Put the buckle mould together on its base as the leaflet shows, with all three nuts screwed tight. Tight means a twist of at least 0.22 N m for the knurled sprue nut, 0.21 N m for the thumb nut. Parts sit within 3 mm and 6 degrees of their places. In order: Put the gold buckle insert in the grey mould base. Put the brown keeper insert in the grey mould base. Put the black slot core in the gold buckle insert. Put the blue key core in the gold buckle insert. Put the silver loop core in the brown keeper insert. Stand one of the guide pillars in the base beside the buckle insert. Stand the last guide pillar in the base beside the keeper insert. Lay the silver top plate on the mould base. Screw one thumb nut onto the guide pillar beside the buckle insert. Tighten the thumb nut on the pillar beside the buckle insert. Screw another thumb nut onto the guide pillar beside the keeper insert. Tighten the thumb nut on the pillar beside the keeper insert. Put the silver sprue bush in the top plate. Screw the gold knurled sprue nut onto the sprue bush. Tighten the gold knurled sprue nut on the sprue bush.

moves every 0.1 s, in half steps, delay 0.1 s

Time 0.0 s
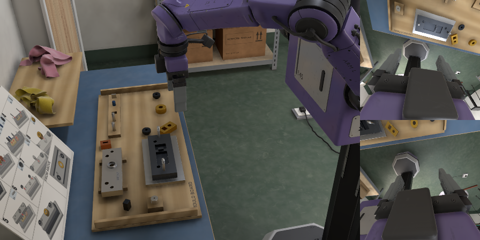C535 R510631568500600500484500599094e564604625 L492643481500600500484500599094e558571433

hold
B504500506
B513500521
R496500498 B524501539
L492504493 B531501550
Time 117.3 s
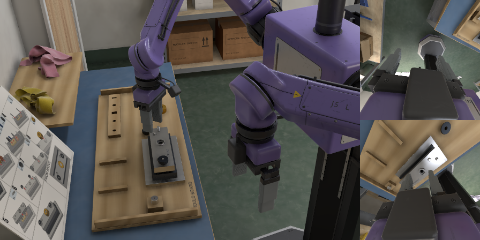C535 R472676502499600499537501593044e512572556 L526644397500600500467500594094e604598367

R469546622502390499500e486568624
R470560615503398501500e489576608
R474570594503414501500e489572580
R481576567503438501500e487560549
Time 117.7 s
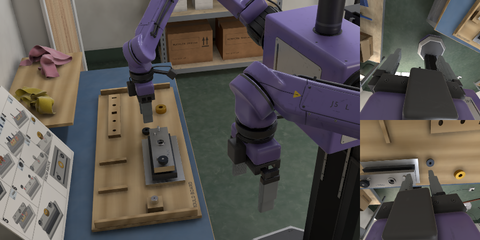C535 R466684523500600499470501595044e509585580 L526643397500600500467500594094e604598367

R489570541502462499500e484546521
R495558519502482499500e484530505
R497538506
hold
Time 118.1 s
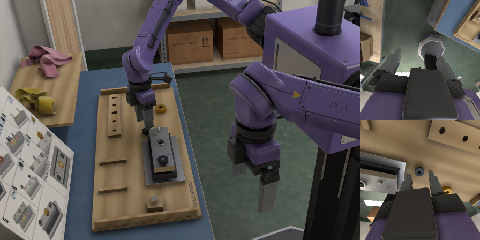C535 R464696531501600500448501586044e506594587 L526643397500600500467500594094e604598367

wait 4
R502500499
hold
hold
hold
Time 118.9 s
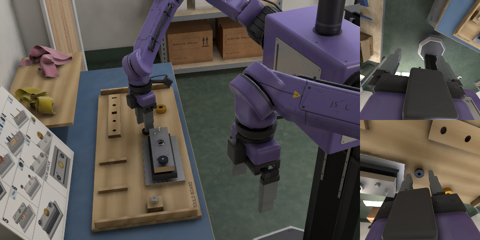C535 R464698530500600500448500586044e505595586 L526643397500600500467500594094e604598367

R502506499500490500500
R502510499500480500500
R502514499500474500500
R502514499500474500500
R503514498500482500500
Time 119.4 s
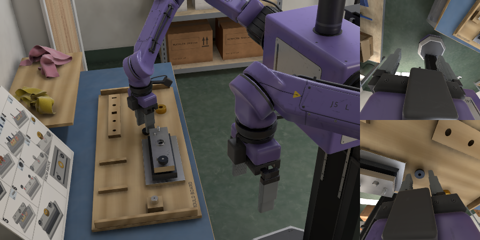C535 R464699530500600500440500580044e505596586 L526643397500600500467500594094e604598367

R502514499
R500514500
R500512500
R500508500
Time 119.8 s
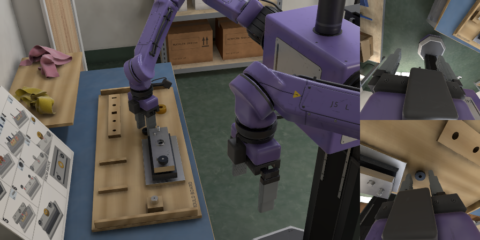C535 R464702530500600500434500575044e504597585 L526643397500600500467500594094e604598367

hold
hold
hold
R500500500500500500460
R500500500500500500460
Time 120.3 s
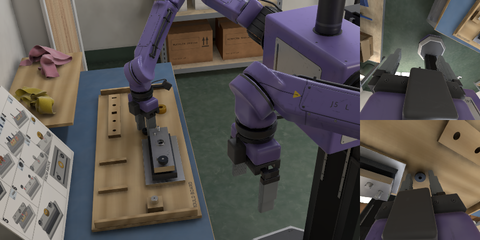C535 R464703530500600500434500575044e503598585 L526643397500600500467500594094e604598367

R500500500500500500460
R500500500500500500490
R500496500500500500490
R500490500500500500490
R502480499e508496509
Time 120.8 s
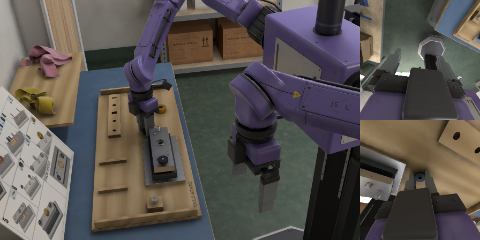C535 R464703530500600500434500575027e503598585 L526643397500600500467500594094e604598367

R502472499e510494513
R502474499
R500484500
hold
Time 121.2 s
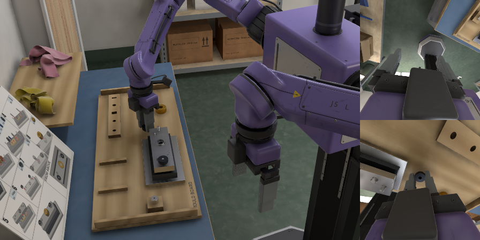C535 R465699530500600500434500575027e505597587 L526643397500600500467500594094e604598367

hold
hold
hold
R502482499500496500500
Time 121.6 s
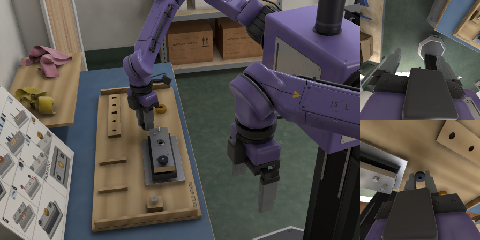C535 R464698530500600500434500575027e505596587 L526644397500600500467500594094e604598367

R506460494500486500500
R513440483500462500500
R522430471500438500500e517488513
R527434459500414500500e510496508
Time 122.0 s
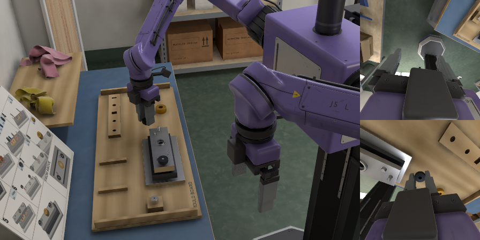C535 R466690528500600500424500565027e507594588 L526643397500600500467500594094e604598367

R530444452500398500500e501502502
R529458451500392500500e494504494
R530472452500398500500e489506490
R527488459500410500500
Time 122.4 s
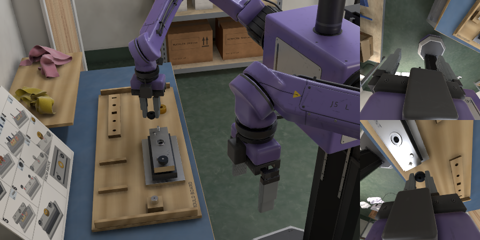C535 R471680520500600500400500507027e508594589 L526644397500600500467500594094e604598367

R522500466500426500500
R515516478500452500500
R507526489500476500500
R504522495499492498500
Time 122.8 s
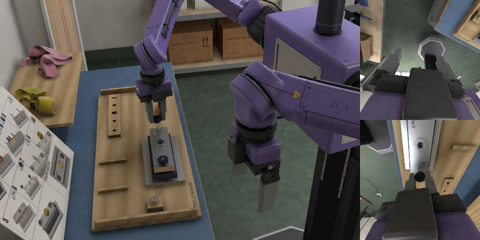C535 R475681514500600500406500465027e506595586 L526643397500600500467500594094e604598367

hold
hold
hold
R498502501
R498506501
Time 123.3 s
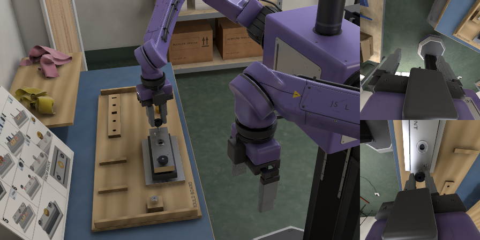C535 R476683514500600500407500463027e504596586 L526643397500600500467500594094e604598367

R498510501
R500510500
R500508500
hold
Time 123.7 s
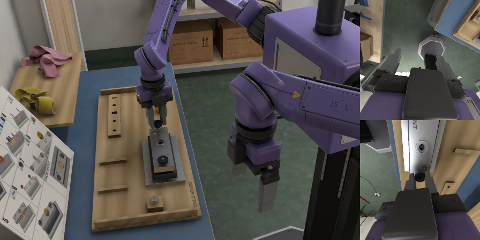C535 R475685514501600500407500463027e504597585 L526643397500600500467500594094e604598367

hold
hold
R501506502
R501512502
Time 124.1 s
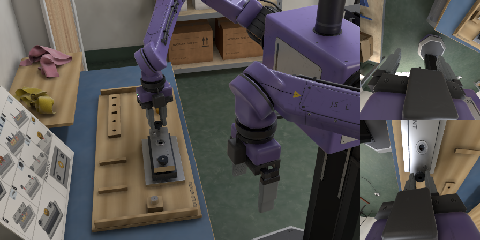C535 R475685514500600500407500463027e504597585 L526643397500600500467500594094e604598367

R501512502
R500510500
hold
hold
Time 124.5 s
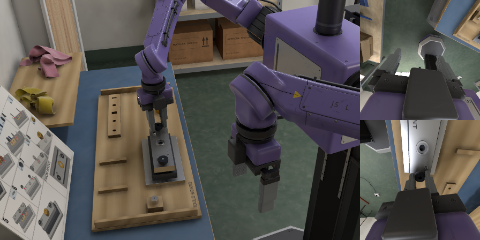C535 R475687514500600500407500463027e503597585 L526643397500600500467500594094e604598367

hold
R498504501500542500500e501496497
R498504501500584500500
R498506501500614500500
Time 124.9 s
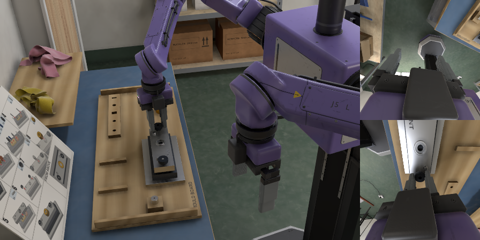C535 R475687514500600500403500477027e503597585 L526644397500600500467500594094e604598367

R498506501501620502500e505468476
R498506501500622500500
R499504503500622500500
R499504503500622500500e511456463
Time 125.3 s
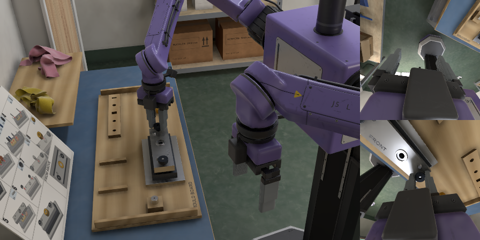C535 R475687514500600499413500550027e505591581 L526643397500600500467500594094e604598367

R499504503502622499500
R499504503502622499500e512458456
R498504504502622499500
R497506502500622500500e516460451
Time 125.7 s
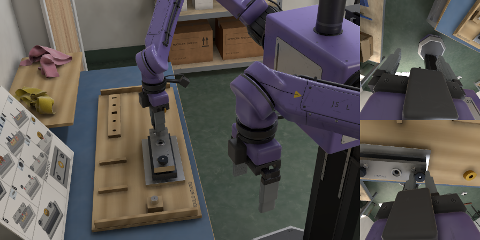C535 R475687514500600500472500596027e507583574 L526643397500600500467500594094e604598367

R497506502500622500500
R497506502500622500500e518462443
R498506504500622500500
R498506504502622499500e522468439
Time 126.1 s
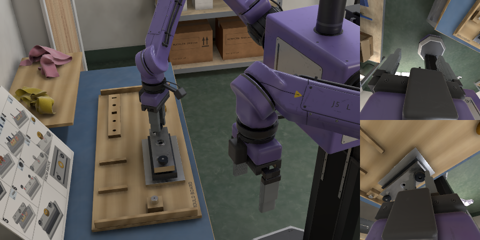C535 R475687514500600500547500588027e510576565 L526643397500600500467500594094e604598367

R498506504502622499500
R498506504503622501500e522476434
R498506504503622501500
R498506504503622501500
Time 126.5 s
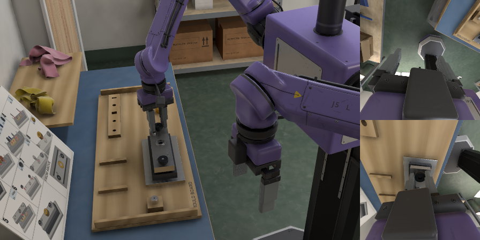C535 R475687514500600500595500531027e515570554 L526643397500600500467500594094e604598367

R500506504502622499500
R500506504502622499500e536488403
R499506505502614499500e542494390
R498506504503578501500
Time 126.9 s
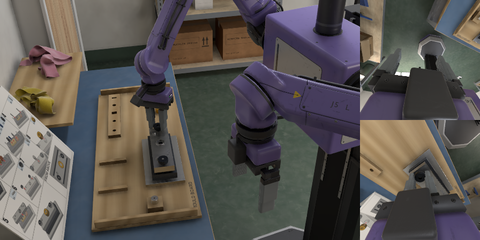C535 R475687514500600499590499456027e520567541 L526644397500600500467500594094e604598367

R498506504503538501500
hold
hold
hold
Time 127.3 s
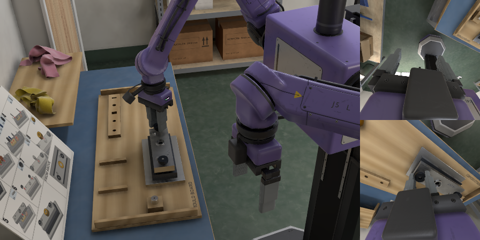C535 R475687514500600499576499435027e524566531 L526643397500600500467500594094e604598367

R498506504501500502514
R498506504501500502511
R499504503
hold
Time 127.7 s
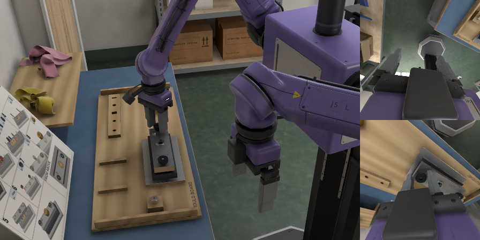C535 R475688514500600500576500435038e524567531 L526644397500600500467500594094e604598367

R502498499500494500500
R502498499500456500500
R500498500500414500500
R501500502500386500500
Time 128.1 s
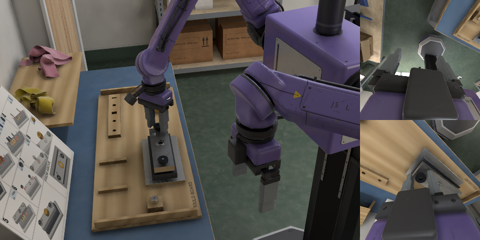C535 R475688514500600500585500448038e523566532 L526643397500600500467500594094e604598367

R501498502500376500500
R500498500502374499500
R500498500500376500500e474510562
R500500500500376500500
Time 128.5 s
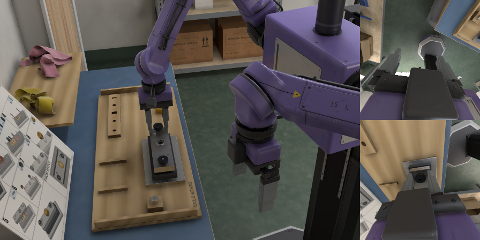C535 R475688514500600500597500524038e520567541 L526643397500600500467500594094e604598367

R500500500500376500500
R500498500500376500500e476522565
R500498500500376500500
R500500500500376500500
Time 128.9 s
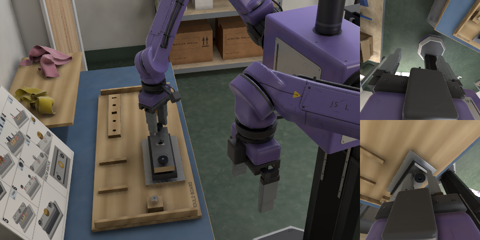C535 R475687514500600500551500586038e515569552 L526644397500600500467500594094e604598367

R500500500500376500500e473534564
R500500500500376500500
R500500500500376500500e476542562
R500500500500376500500
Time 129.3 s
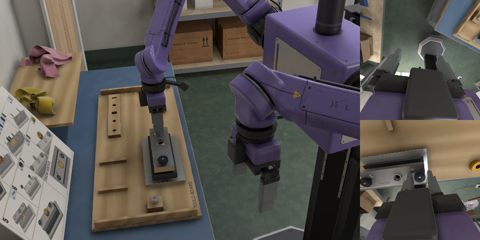C535 R475687514500600500474500597038e511575565 L526643397500600500467500594094e604598367

R500500500500376500500e480546553
R498500501500376500500
R498500501500376500500e484548544
R501500502500376500500
